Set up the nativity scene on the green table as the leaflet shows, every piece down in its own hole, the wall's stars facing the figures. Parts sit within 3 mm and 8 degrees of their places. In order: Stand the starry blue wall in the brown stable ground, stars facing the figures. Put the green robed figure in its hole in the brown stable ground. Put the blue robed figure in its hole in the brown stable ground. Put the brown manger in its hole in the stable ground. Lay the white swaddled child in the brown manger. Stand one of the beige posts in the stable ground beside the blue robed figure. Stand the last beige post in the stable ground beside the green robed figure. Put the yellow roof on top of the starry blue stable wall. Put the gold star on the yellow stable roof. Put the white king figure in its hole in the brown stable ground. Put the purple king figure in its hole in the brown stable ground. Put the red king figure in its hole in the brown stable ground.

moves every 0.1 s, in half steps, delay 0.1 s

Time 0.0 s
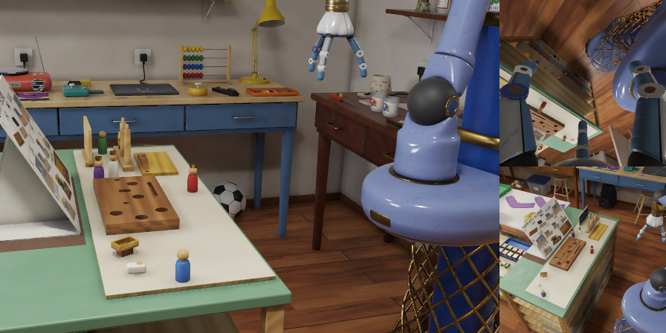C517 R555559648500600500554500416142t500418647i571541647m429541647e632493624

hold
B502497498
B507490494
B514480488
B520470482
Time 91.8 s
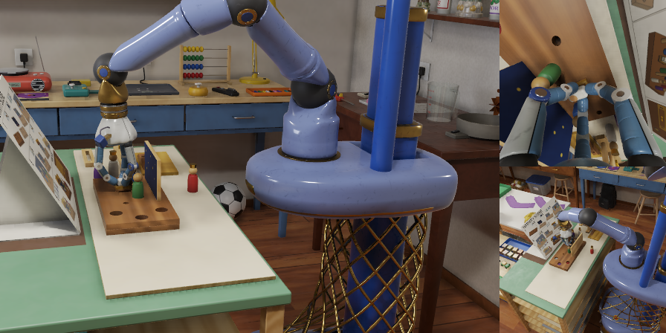C517 R429618591506600502423503564016t500483646i511506645m485509646e496516579

Rt500498500i502501500m498500500
R500498500t500498500i502502500m498501500
Rt500497500i503502500m498501500
Rt500498500
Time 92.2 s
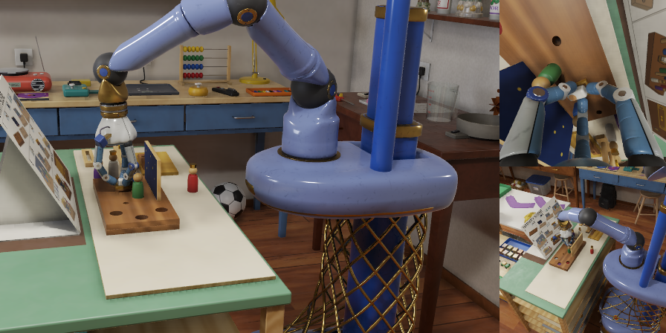C517 R430618591506600502423503564021t500480646i514508645m482510646e496516579

R500498500i504502501
R500486502t500499500i504502501m499501500
R499472508
R496456522500500502500
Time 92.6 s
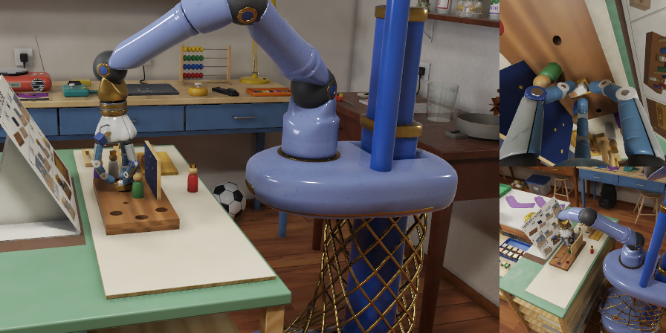C517 R429616592506600502423503564026t500479646i517510646m481510646e496515579

R492448537500502502500i502501501
R490448559500504502500
R486454579500504500500t500499500
R484458597500504500500e482486536
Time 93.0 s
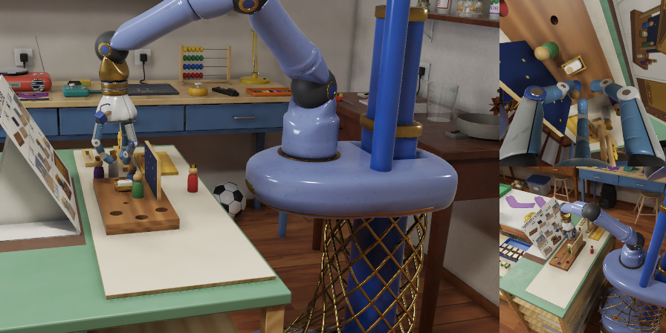C517 R428606601504600502424502565028t500478646i519511647m481511646e498510584

R481462611500506502500
R478466616500506502500
R478470616500506502500
R480472617500506502500
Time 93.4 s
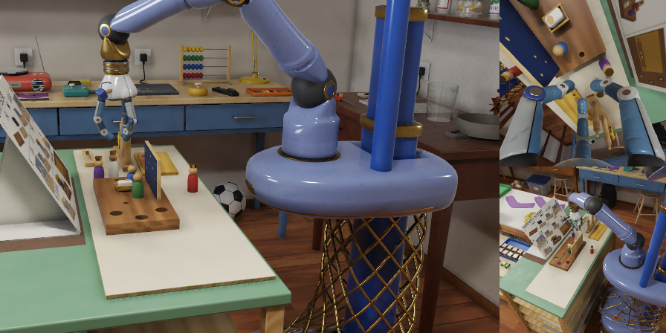C517 R423598627503600501427502568029t500477646i519511647m481511646e491507596

R484470619500506502500e469502551
R484472621502506504500e467506551
R484474619502506504500e466508557
R484478619500508502500e463512565
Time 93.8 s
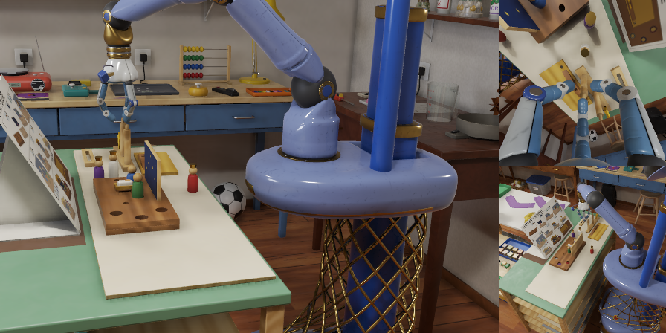C517 R420592649501600501430500571029t500477646i519511647m481511646e486507605

R485482613500506502500e463518565
R485490593500504502500
R487500569500504502500
R492510539
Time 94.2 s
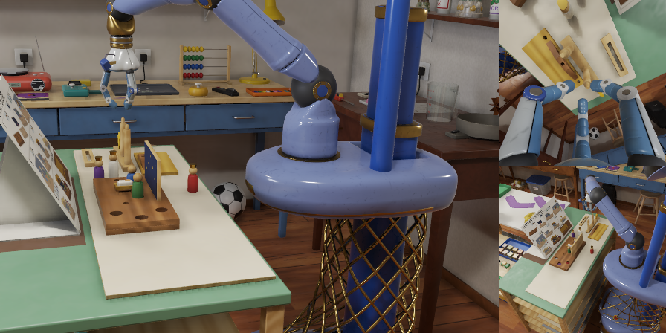C517 R417589670500600500432501574029t500477646i519511647m481511646e479511618

R496516516
R500510502
hold
hold
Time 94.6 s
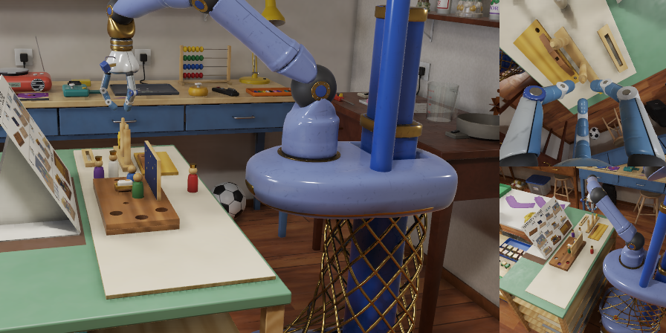C517 R417592674500600500433500574029t500477646i519511647m481511646e477513622

R500512500t500497500i503502500m497502500
R500526498502500502500t500496500m496502500
R500542498i503502500
R500554498
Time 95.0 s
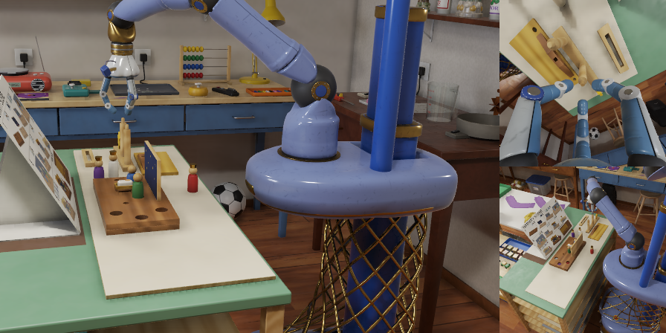C517 R417595674499600500433499574035t500474646i522512647m478512646e476513621

R500560500
R500560498
R500546498e484520494
R500534500
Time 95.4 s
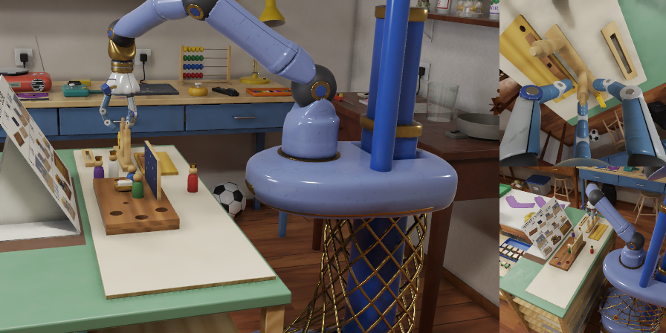C517 R417607673499600500433499574037t500473646i523513647m477513646e474517621

R500516500
R500504500
hold
hold
R500500500t500502500i497499500m502499500
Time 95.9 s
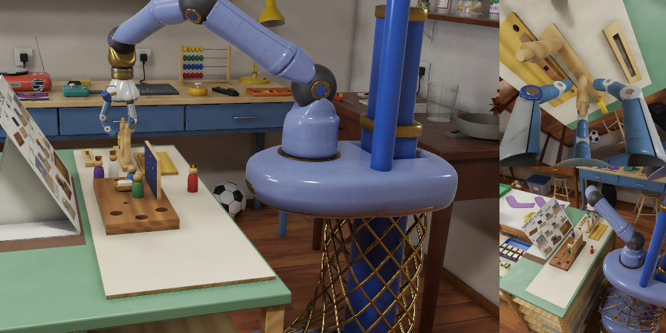C517 R417610673499600500433499574037t500473646i523513647m477513646e472519620

Rt500507500i493496500m507496500
R500498500t500511500i489494500m510495500
Rt500511500i490494499m510495500
Rt500502499i496497498m503498498
Rt500506497i491494495m509495495
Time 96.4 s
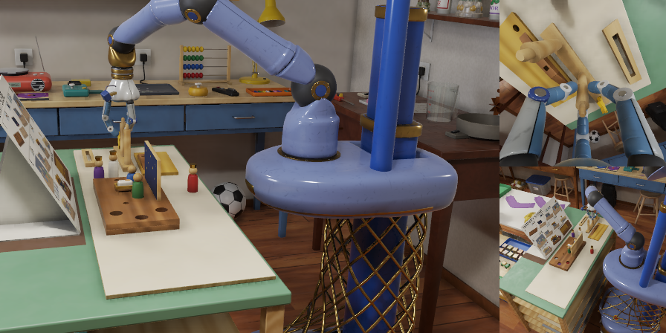C517 R417610673499600500433499574017t500484646i514508647m486509647e472519620

Rt500511494i485491491m515491491
Rt500514493i482490489m517490490
Ri483491490m516491491
hold
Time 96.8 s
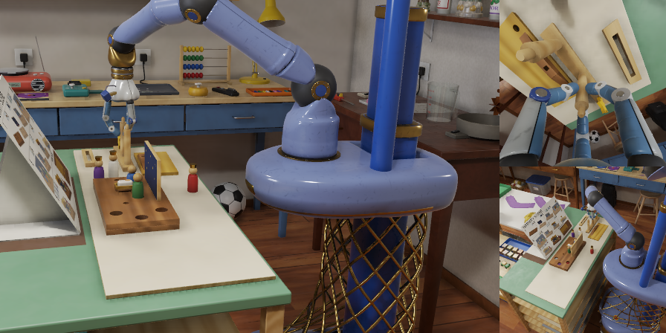C517 R417610673499600500433499574013t500485645i512506645m488507645e472519620

hold
hold
R500486500
R500468500
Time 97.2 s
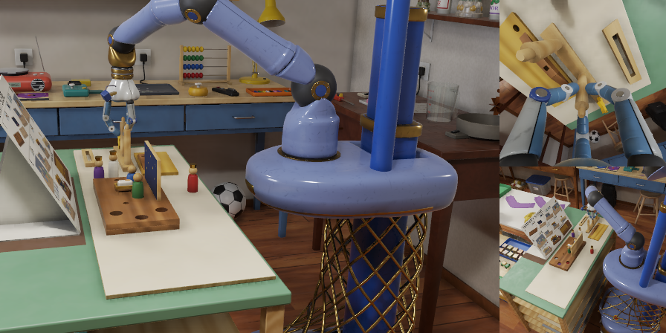C517 R417610673499600500433499574012t500485645i511507645m488507645e472519620

R500442500
R502418500
R502394500
R500380500e526470505
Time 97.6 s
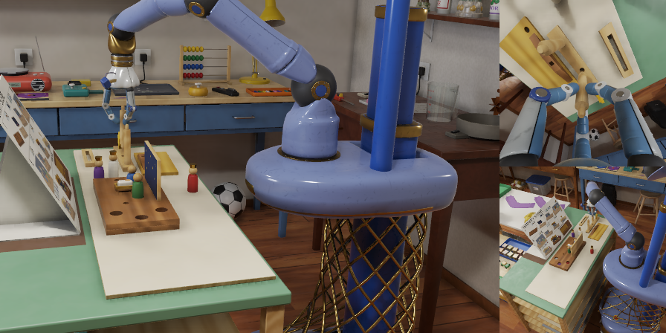C517 R417599673499600501433499574012t500485645i511507645m488507645e475514620

R500388498
R501406492i485490491
R502432480
R503454466500502498500
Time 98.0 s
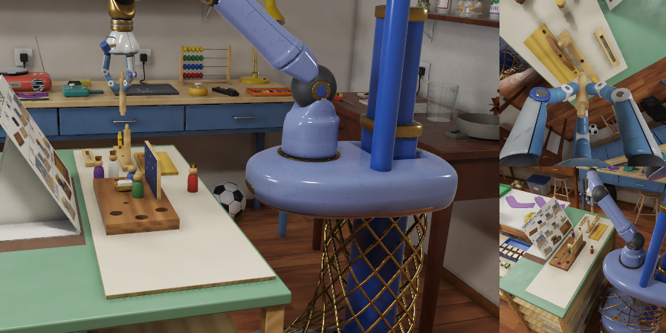C517 R417577672499600501433499574012t500485645i511507645m488507645e481508621

R505482450
R508504437500502500500
R512526417498504500500
R514540401e530492439
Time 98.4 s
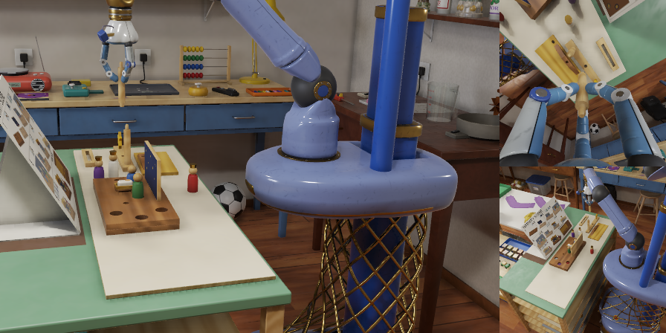C517 R418572663499600501434499575012t500485645i512506645m488507645e485505616

R515550387500504500500e531496431
R516554383500504500500
R515556385498504498500
R517556387498504498500m515490491
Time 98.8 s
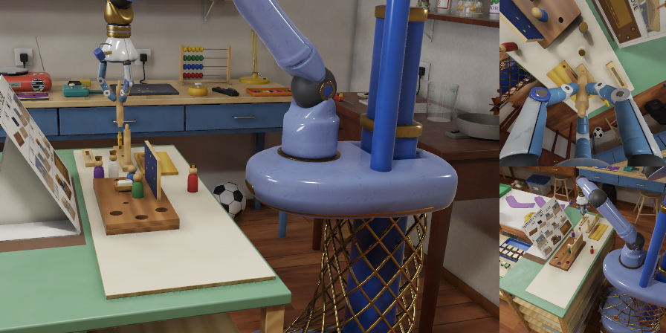C517 R421581640499600501436499577012t500485645i512506645m488507645e492503603

R515558389500504500500
R512558399500504500500e517518447
R508556422e506522456
R505552450498502500500e499520470
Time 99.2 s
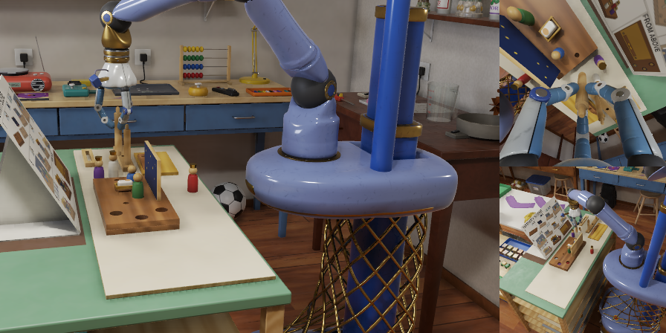C517 R424594618499600501438499579012t500485645i512506645m488507645e497505592

R502540478
R501530492
R498516500
hold
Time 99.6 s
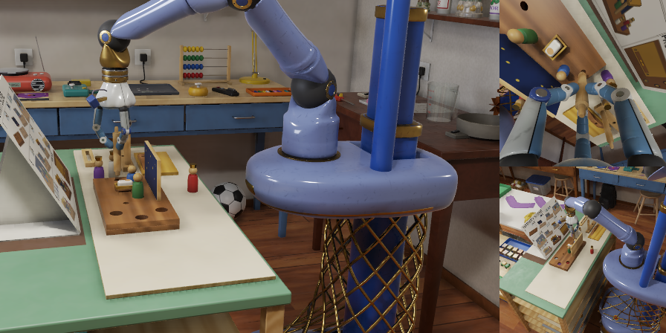C517 R424603611500600500439500579012t500485645i512506645m488507645e496509587

hold
hold
R498502500
R496504502
R496506502
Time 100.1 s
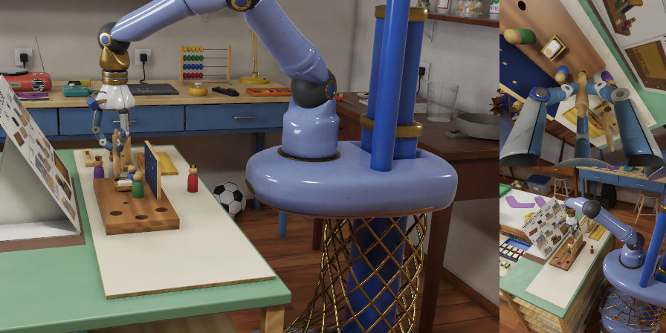C517 R424603611499600500439500579012t500485645i512506645m488507645e495509588

R498508502
R500510502
R500510502
R500510502
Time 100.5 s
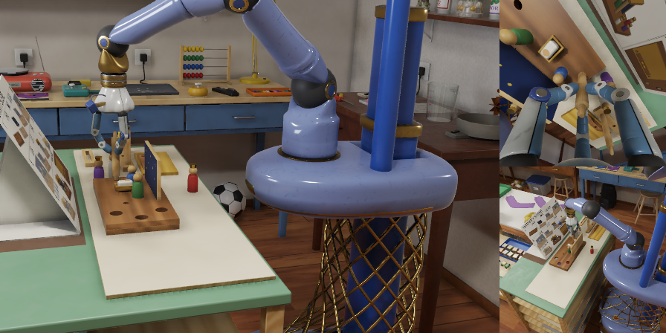C517 R423605611500600500439500579012t500485645i512506645m488507645e494510587

R500510500
R500510500
R500510500
R500508500
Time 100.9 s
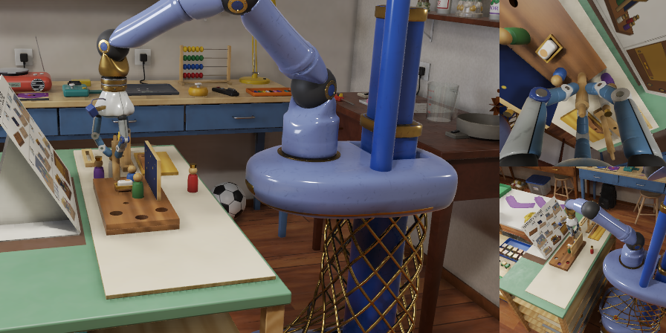C517 R423607611499600500439500579012t500485645i512506645m488507645e493511587

hold
hold
R500502500t500507497i492495496m507495496
Rt500499500i499500500m501500500
R500500500i501500500m499500500
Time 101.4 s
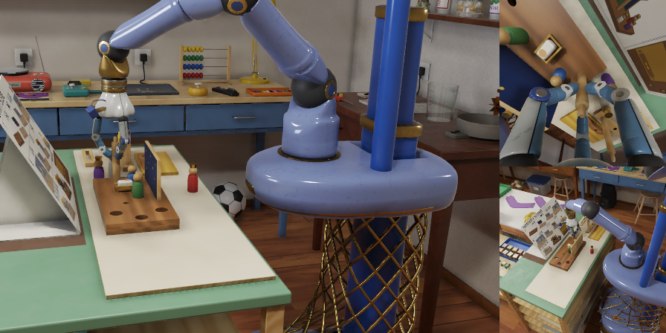C517 R423608612499600500439500579014t500483646i512507646m487507646e493511587

R500498500t500499500i501501500m499501500
Rt500499500i502501500m499501500
Rt500498500i502501500m498501500
Rt500493500i507504500m494503500
Rm494504500
Rt500496501m495503501
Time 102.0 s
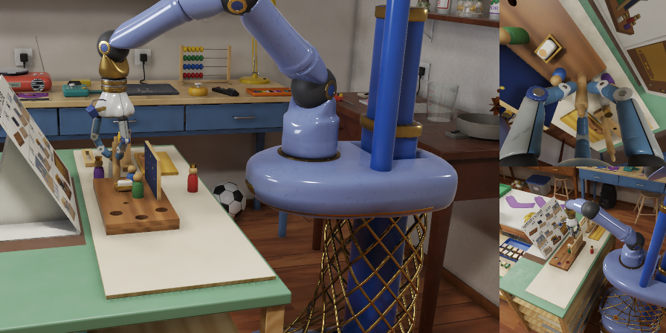C517 R423608612499600500439500579022t500480646i516509646m484509646e493511587

R500498500
R500488500i502501501
R500472500
R500448502
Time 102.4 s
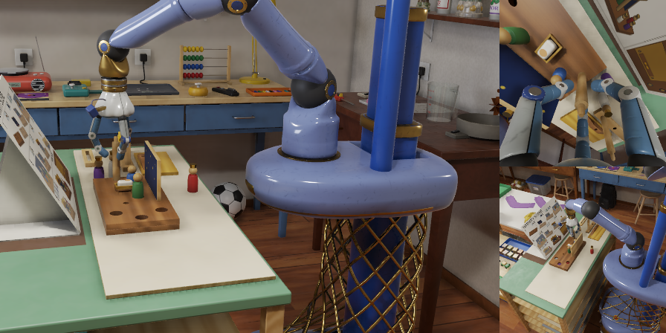C517 R423607612499600500439500579032t500476647i520512646m479512646e493511588

R501432506
R500436518
R499450532500498500500
R497470554e494492521
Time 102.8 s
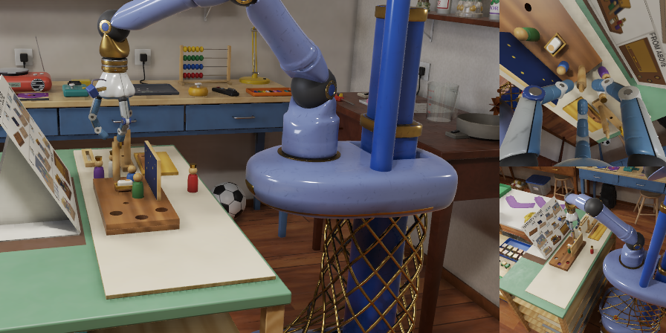C517 R423595613499600500439500579032t500476647i521512647m479512646e497506590

R499486574500496498500e484498524
R498494596500494498500
R497496614500494500500
R499500616500494500500
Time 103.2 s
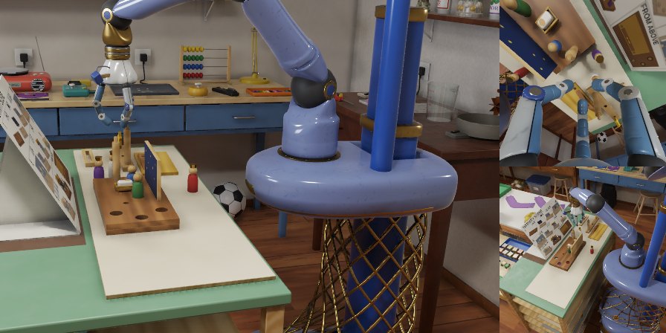C517 R423591628500600500437500577032t500476647i521512647m479512646e494505596

R499504608502494500500
R499506588502496500500
R499508566502498500500
R500512538e483510512
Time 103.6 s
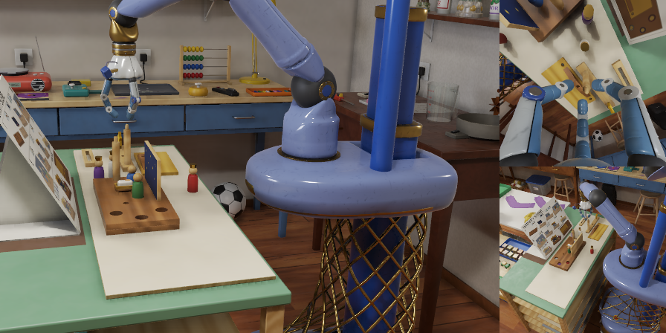C517 R423591650500600500434500575032t500476647i521512647m479512646e488505607

R501514514e490510501
R500510502e496506498
Re498502498
hold
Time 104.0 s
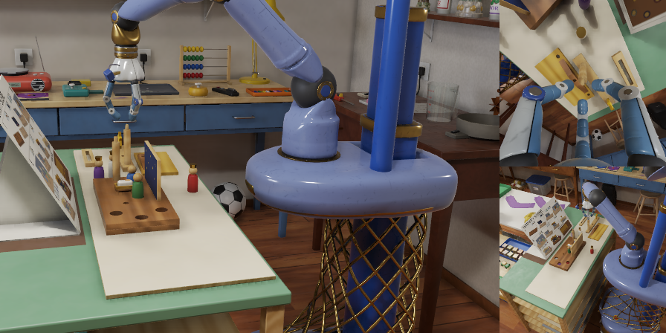C517 R423594655500600500433500575032t500476647i521512647m479512646e485507609

hold
R497498486500492500500t500498500i502501500m498502500
R493498469500484500500
R484496442500472500500t500498500m498501500
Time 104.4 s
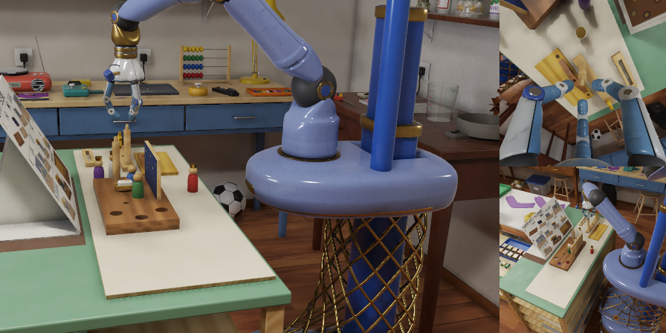C517 R423594654500600500432500573033t500475647i522512647m479512647e486507608

R475494425500462500500
R475494425500460500500
R480496436500468500500
R488502461498480500500
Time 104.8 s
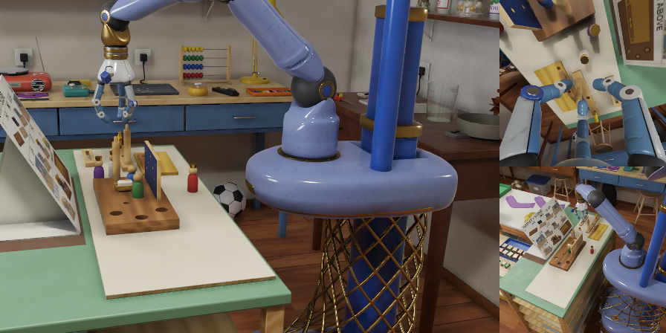C517 R418593641500600500416499555037t500474647i523513647m477513647e487506605

R496508483
R500506500500498500500
R500502500
R500500500
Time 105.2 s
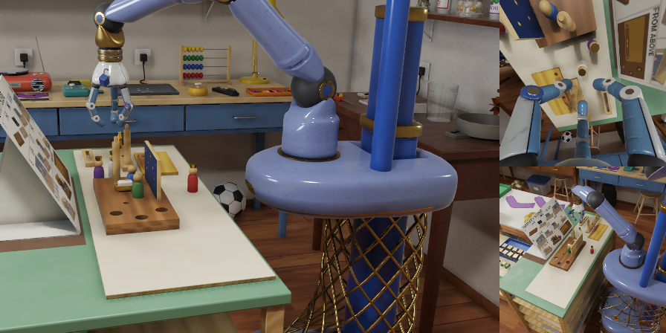C517 R417594636500600500412500547037t500473647i523513647m477513647e487507604

hold
hold
hold
R503498512
R509498529
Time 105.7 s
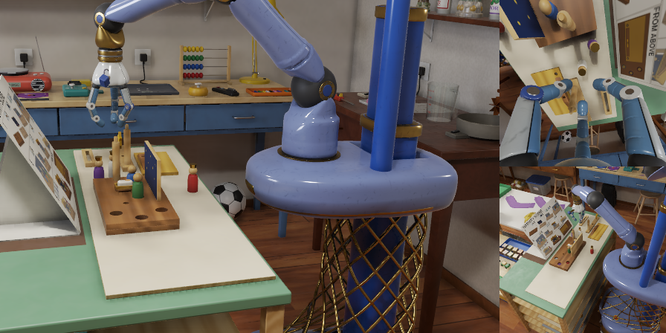C517 R417594636500600500412500547037t500473647i523513647m477513647e488507604

R517496554
R525496573e499492526
R527496575e497494528
R522496564e497494526
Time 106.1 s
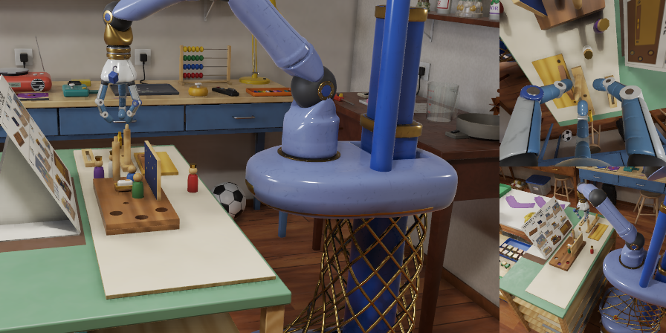C517 R421593647500600500412500547037t500473647i523513647m477513647e487505608

R512502539500500500500e496498516
R506508519
R502508504
hold
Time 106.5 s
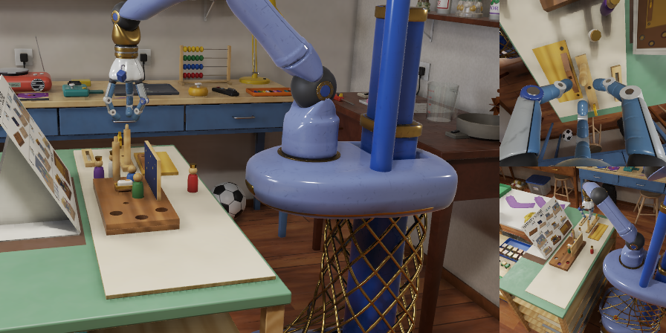C517 R423594655500600500412500547037t500473647i523513647m477513647e487505611

hold
hold
R499498494500494500500
R496496483500486500500
R493494465500472500500
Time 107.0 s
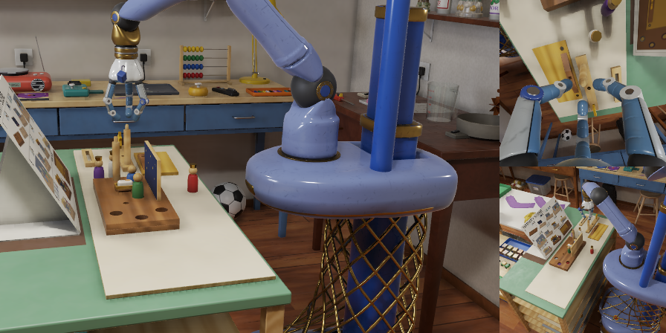C517 R423594654500600500410500545037t500473647i523513647m477513647e487505611

R491492449500462500500
R490494437500452500500
R489494433500448500500
R488496442500456500500
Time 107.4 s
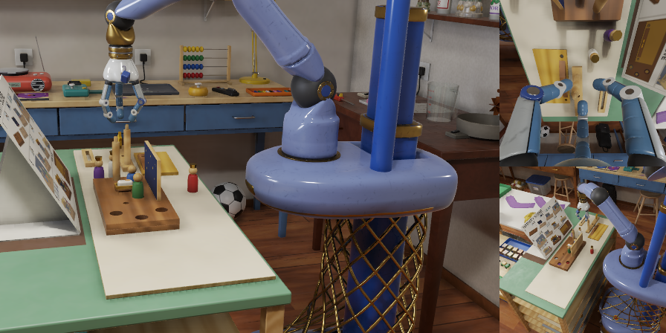C517 R421593643500600500401500517037t500473647i523513647m477513647e489503609

R490500459500468500500
R494506477500482500500
R499510490498492500500
hold
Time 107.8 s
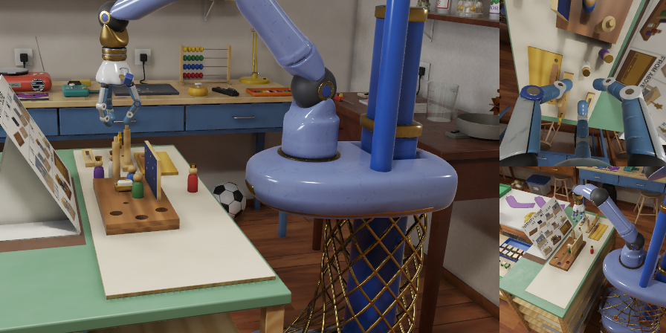C517 R419593635499600500400499497037t500473647i523513647m477513647e491503608

hold
R500500500
hold
R502500500
R505500492500492500500
R510498483500482500500
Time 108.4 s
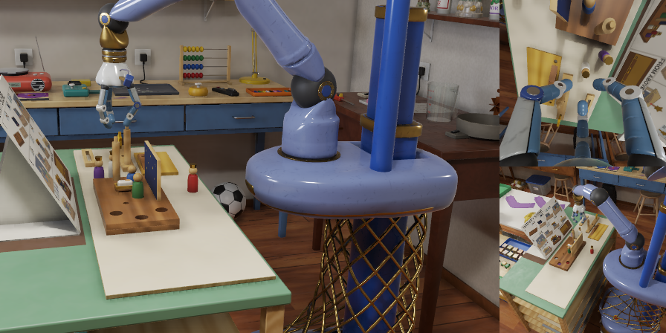C517 R419594635500600499400500496037t500473647i523513647m477513647e490503608

R517496466500466500500e523486490
R525494452500450500500e531480489
R532494441500436500500
R532492439500432500500
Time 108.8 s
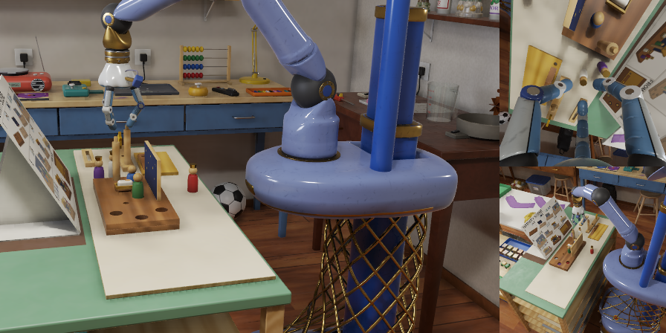C517 R422594629500600500404499474037t500473647i523513647m477513647e495500606

R527494448500444500500
R518498460500456500500
R510506477500474498500
R505510490
